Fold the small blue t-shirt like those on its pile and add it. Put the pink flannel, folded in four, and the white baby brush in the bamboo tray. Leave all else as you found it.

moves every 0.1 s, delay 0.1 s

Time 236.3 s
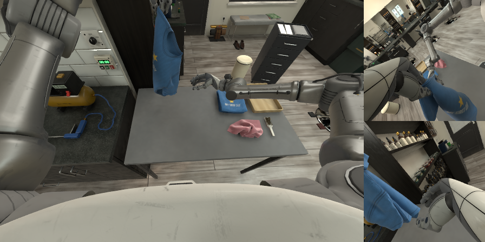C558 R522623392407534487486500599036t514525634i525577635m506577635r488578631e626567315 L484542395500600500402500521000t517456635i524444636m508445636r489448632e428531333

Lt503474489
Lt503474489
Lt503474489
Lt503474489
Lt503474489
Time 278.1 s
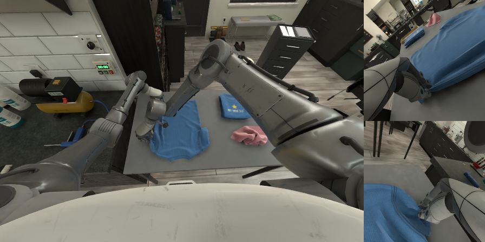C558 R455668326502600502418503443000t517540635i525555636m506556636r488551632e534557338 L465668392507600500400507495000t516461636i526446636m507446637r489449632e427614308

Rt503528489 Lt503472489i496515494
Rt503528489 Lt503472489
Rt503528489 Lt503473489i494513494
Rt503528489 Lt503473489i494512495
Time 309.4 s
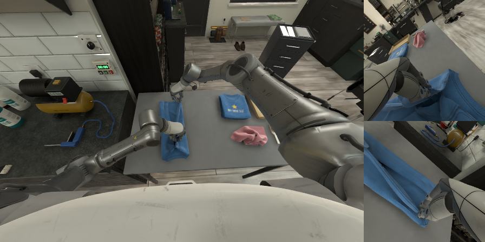C558 R498663396511599502402511485000t517541636i524553635m506552636r488551632e560568340 L498657321500600499403500474000t517460636i525445636m507446637r489449631e403630273

R498501498t503527490 L494507498t503474490
Rt503527490 L498503499t503474490
Rt503527490 Lt503474490
R501499498500500499500t503527490 Lt503474490
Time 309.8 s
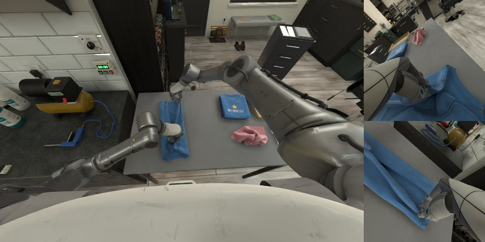C558 R497664396512599502402512485000t517541636i524553635m506552636r488551632e558569340 L495660321500600499404500473000t517460636i525445636m507446637r489449631e401630270

Rt503527490 Lt503474490
Rt503527490 Lt503474490
Rt503527490 Lt503474490
Rt503527490 Lt503474490
R502498499t503527490 L502499498t503474490
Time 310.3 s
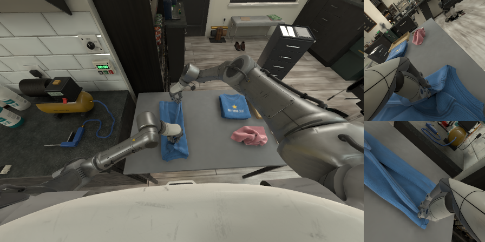C558 R497664396513599502402513485000t517541636i524553635m506552636r488551632e557569340 L496660321500600500404500473000t517460636i525445636m507446637r489449631e401630270

Rt503527490 Lt503474490
Rt503527490 Lt503474490
R501499498t503527490 Lt503474490
Rt503527490 Lt503474490
Rt503527490 Lt503474490
R501500498t503527490 L502500500t503474490
R502500498t503527490 L504501500t503474490
R502501498t503527490 L506503500t503474490
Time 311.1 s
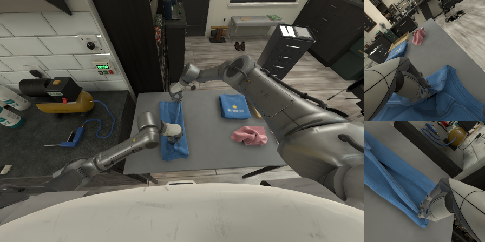C558 R498664396513599502402513485000t517541636i524553635m506552636r488551632e557569340 L496659320500600500404500473000t517460636i525445636m507446637r489449631e401631270

R502502499t503527490 L508504501501501500500t503474490
R502502498500500501500t503527490 L509505501501502500500t503474490
R502502498t503527490 L509505500500503500500t503474490
R502501498500500501500t503527490 L507504499t503474490
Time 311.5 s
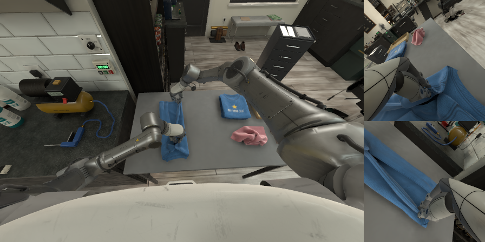C558 R498665396512599502402512485000t517541636i524553635m506552636r488551632e558570340 L499661321500600500403500475000t517460636i525445636m507446637r489449631e404631271

R501501498500500501500t503527490 L506503499500502500500t503474490
Rt503527490 L504502499t503474490
Rt503527490 Lt503474490
Rt503527490 Lt503474490
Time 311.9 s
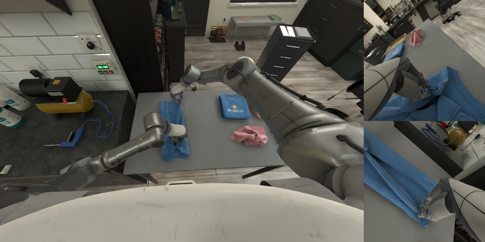C558 R498666396511599501402511485000t517541636i524553635m506552636r488551632e558571340 L501663321500600500403500478000t517460636i525445636m507446637r489449631e405632272

Rt503527490 Lt503474490
Rt503527490 Lt503474490
Rt503522492i499491497m500496497r500503500 L499500499t502479492i498509496m500506496r500497501
R500499498500500501500t500506496i501505500m501509499r500508500 Lt500494497i500495500m500494499r500491500
R498499498t498489498i501517501m500520499r500518500 L498499499t498510499i500483500m500485500r500480501
R498499498t498484499i501522501m500522500r500521501 L497499499t497516499i500480500m499482500r500476501
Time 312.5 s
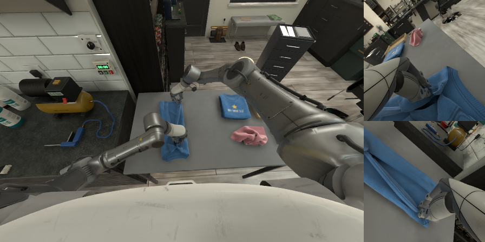C558 R498666396510599501402511485000t517541636i525553635m507554636r488555631e558571340 L501663321500600500403500478000t517459635i526443636m507443636r489445632e405632272

R497499498t497482500i500520499r500513500 L496500499t497518500i499483499m499485499r500485500
R496499498500500501500t499491500i500511499r500509500 L496500499500500501500t499509500i500492499m500491499r500493499
R495499497t500498500r500504499 L495499499i500498500
R495499497500500501500 L495499499
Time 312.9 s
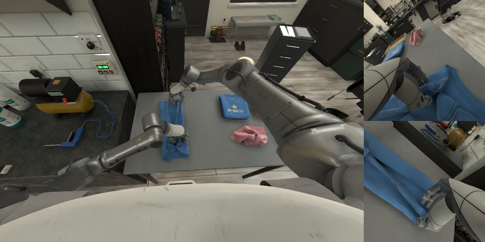C558 R497666396510600501402510485036t514524634i525576636m507576636r488574632e557572339 L499663321499600500403499478035t514475634i525423635m506425635r489424632e404631272

R495499497500500501500 L494500499500500501500t500499500i500501500
R495499497500500502500i500499500 L494500499
R495499498 L494500500500500501500
R494499498500500501500 L493499499499500501500
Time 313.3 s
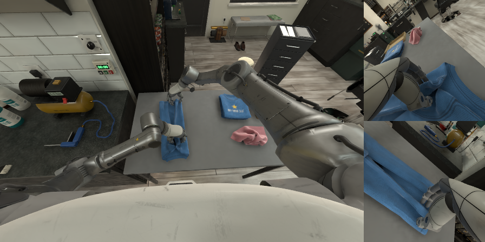C558 R494666396508600501402508485036t514525634i525577636m507576636r488577631e556573339 L497663321498600500403498478036t514475634i525424635m507423635r489423631e402630271

R493499497500500502500 L492499499499500502500
R492499497 L491499499
R493499497500500502500 L492500499
R493499497 L493499499500500501500
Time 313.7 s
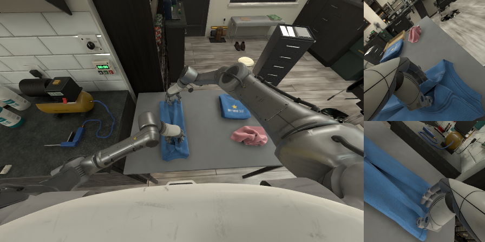C558 R491666395506600501401506485035t514525634i525576636m507576636r488577631e554575338 L494663321496600499403496478035t514475634i525424635m507423635r489423631e399629271

R495499497500500501500 L495499499
R497498497500500501500 L496499500500500501500e500500500
R499494498 L497496499
R499488498 L497489499
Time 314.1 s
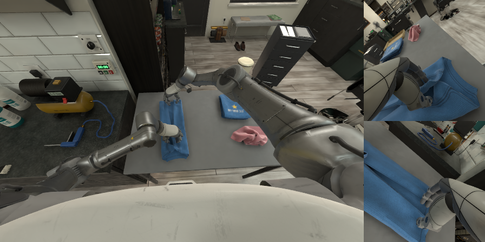C558 R488666395504600500401504484035t514525634i525576636m507576636r488577631e553576338 L491663321495600499403495478035t514475634i525424635m507423635r489423631e398628271

R500480497500501501500 L495479499500498500500
R502471496500503502500 L492470499500494499500
R509465493500507502500 L486466498501489497500
R519464487500511502500 L479466497502484497500
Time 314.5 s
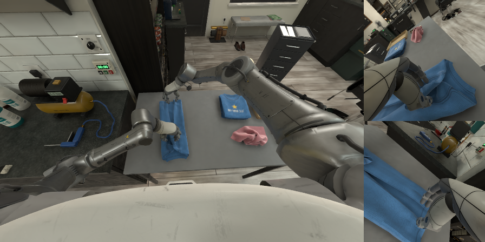C558 R488659394503600501401503486035t514525634i525576636m507576636r488577631e557568340 L488656321496600499404496474035t514475634i525424635m507423635r489423631e396626271

R528467481499514502500 L471471497501482497500
R534472476499516502500 L465477497500481499500
R531482478499513501500 L470483499501485500500e515521466
R521490484499508500500 L479490500501490501500e569553455
